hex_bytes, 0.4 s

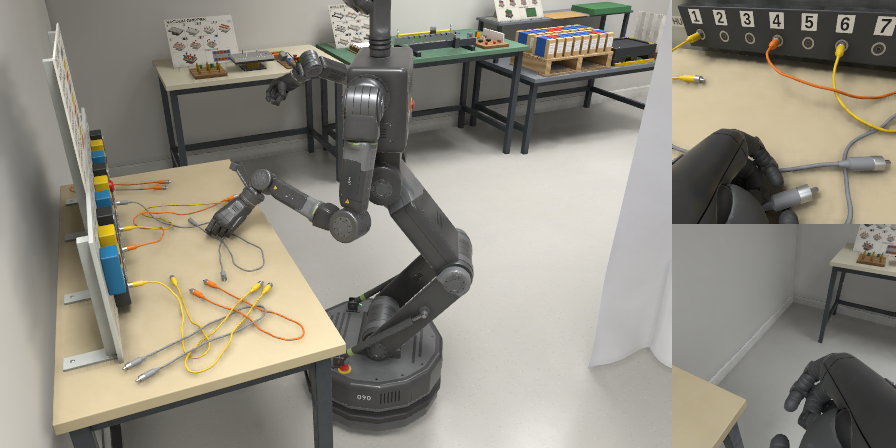R -252 644 2092, -48 83 -28, -50 0 87, 12, tips 17 28 106, 17 66 108, 6 44 74, -10 40 66, -21 39 60. L -384 882 1573, -48 83 30, 54 0 84, 12, tips 18 -28 106, 18 -66 107, 7 -44 74, -10 -40 66, -21 -39 59. Base. Camera 880, -1 48 88, 100 2 0

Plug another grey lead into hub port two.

800800800800800800DEC800800800800800800800800800800800800800800800800800800800800800F278027CA801806859801800800800800800800800800800800800800
